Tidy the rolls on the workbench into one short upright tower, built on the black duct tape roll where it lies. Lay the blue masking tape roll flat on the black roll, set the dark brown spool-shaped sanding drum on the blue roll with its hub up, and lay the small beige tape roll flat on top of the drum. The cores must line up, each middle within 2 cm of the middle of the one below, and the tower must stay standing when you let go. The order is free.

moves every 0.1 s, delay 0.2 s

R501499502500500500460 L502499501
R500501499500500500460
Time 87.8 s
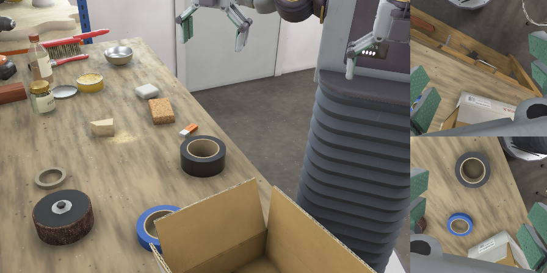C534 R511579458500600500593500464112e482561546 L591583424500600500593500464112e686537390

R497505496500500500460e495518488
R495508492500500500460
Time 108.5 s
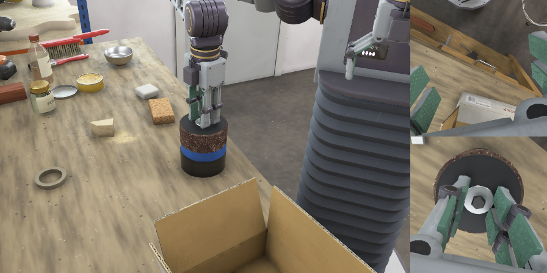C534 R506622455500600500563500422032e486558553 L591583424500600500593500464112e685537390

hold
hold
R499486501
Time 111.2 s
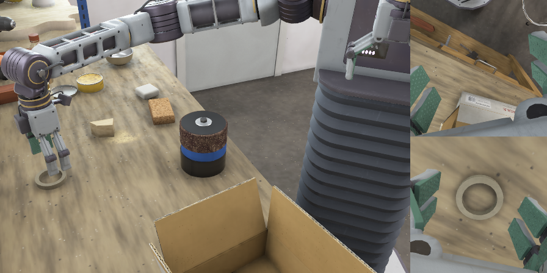C534 R416644440500600500563500422094e479587519 L591583424500600500593500464112e686536390

R498513491
R498518491
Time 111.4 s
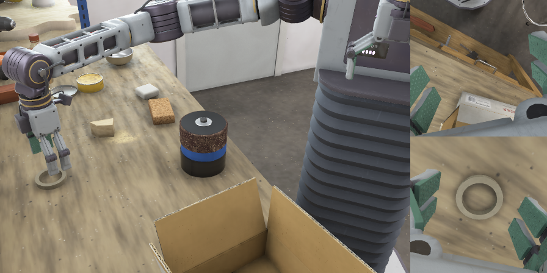C534 R416644440500600500563500422094e479587519 L591583424500600500593500464112e686536390

R498517495
R500515499
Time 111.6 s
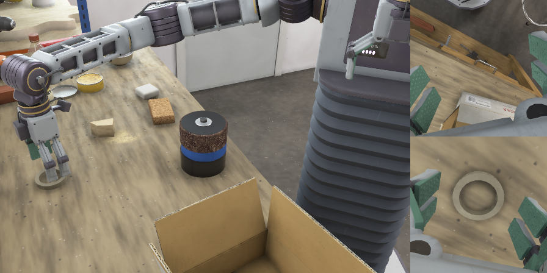C534 R415648437500600500563500422094e479588516 L591583424500600500593500464112e686536390

R501510502
R502504502
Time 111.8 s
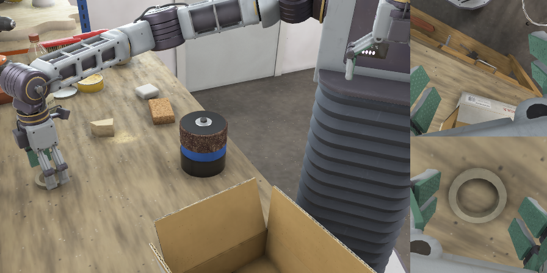C534 R414652436500600500563500422094e480590514 L591584424500600500593500464112e686536390

hold
hold
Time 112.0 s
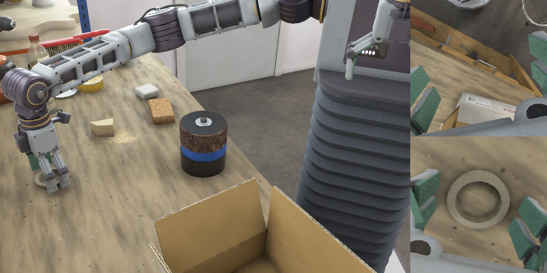C534 R414654437500600500563500422094e480591514 L591583424500600500593500464112e686536390

R501498501500500500462
hold
hold
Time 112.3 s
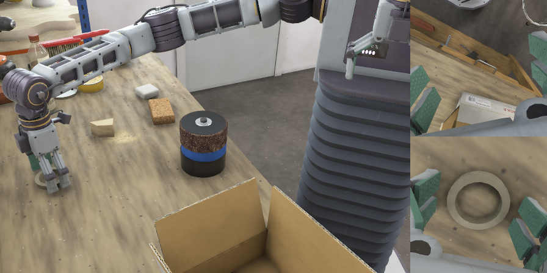C534 R414654437500600500563500422094e480591514 L591583424500600500593500464112e686536390

hold
R502498501
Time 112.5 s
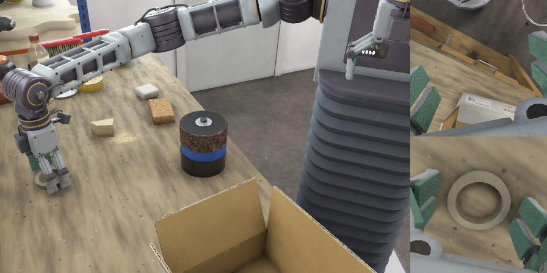C534 R414654437500600500563500422094e480591514 L591583424500600500593500464112e686536390

hold
hold
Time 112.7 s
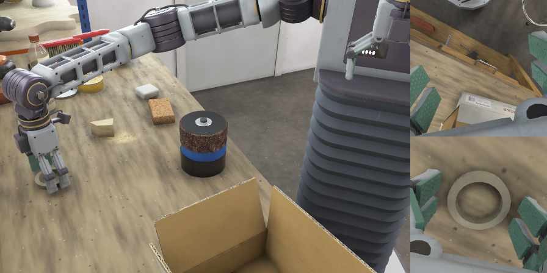C534 R414654437500600500563500422087e480591514 L591583424500600500593500464112e686536390

hold
R502496501
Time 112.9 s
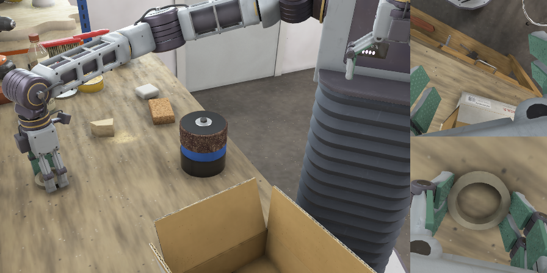C534 R414654437500600500563500422068e480591514 L591583424500600500593500464112e686536390

R502488500
R503478500
R507466502
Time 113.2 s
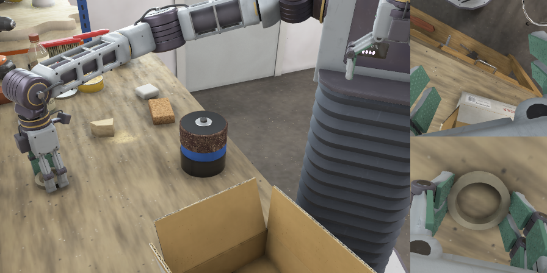C534 R414654437500600500563500422068e480591514 L591583424500600500593500464112e686536390

R512458504
R518458505
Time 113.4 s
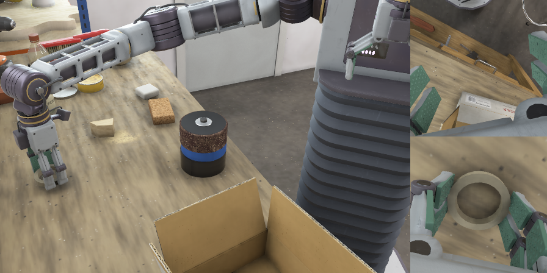C534 R415651436500600500563500422068e480590514 L591583424500600500593500464112e686536390

R521462505
R519470505
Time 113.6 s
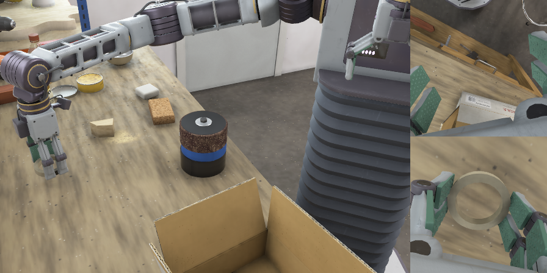C534 R417640437499600500563500422068e479585519 L591583424500600500593500464112e686536390

R514478504
R508488502
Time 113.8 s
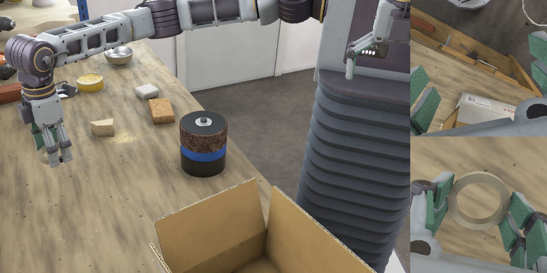C534 R422633438499600500563500422068e478583523 L591583424500600500593500464112e686536390

hold
R502498501
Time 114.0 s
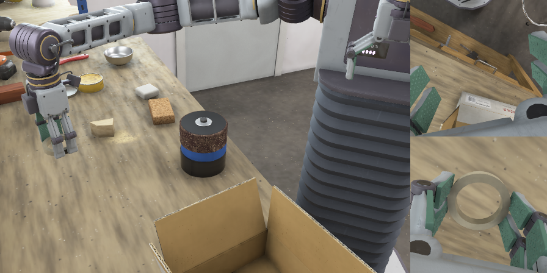C534 R424629438500600500563500422068e478582524 L591583424500600500593500464112e686536390

hold
R504497501
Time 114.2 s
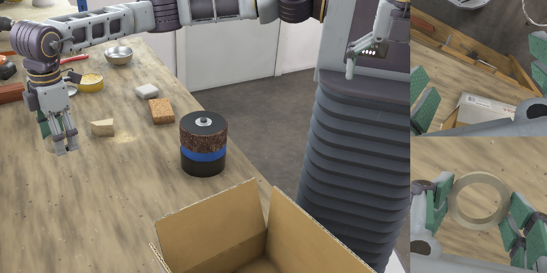C534 R424629438500600500563500422068e478582523 L591583424500600500593500464112e686536390

R513493503
R524489505
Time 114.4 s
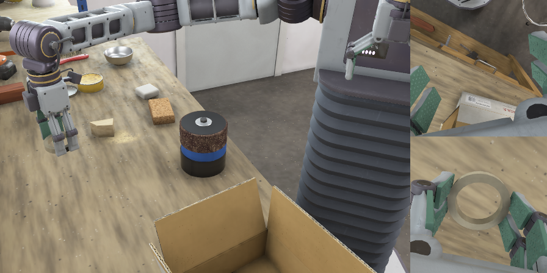C534 R424629439500600500563500422068e478582524 L591583424500600500593500464112e686536390

R536484508
R545481509
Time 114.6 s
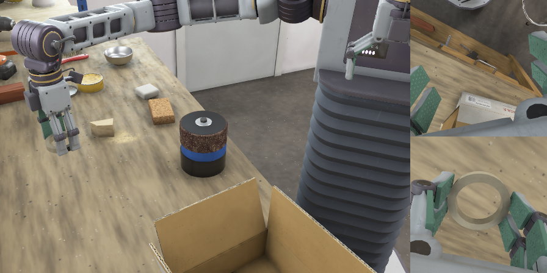C534 R426628439500600500563500422068e478581525 L591583424500600500593500464112e686536390

R549480511
R550481512
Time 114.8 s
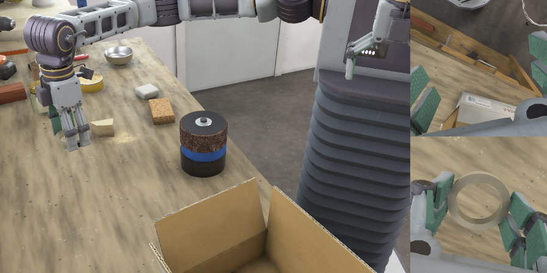C534 R435625440499600500563501422068e479576533 L591583424500600500593500464112e686536390

R549481512
R549482511
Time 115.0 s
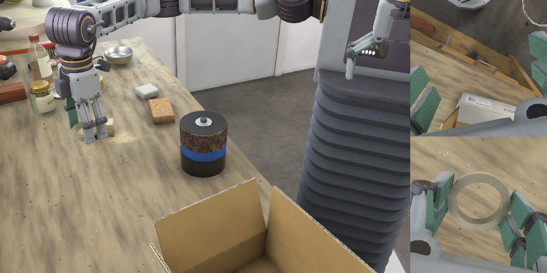C534 R446621442499600500563501422068e480571539 L591583424500600500593500464112e686536390

R550485511
R552487511e505489513
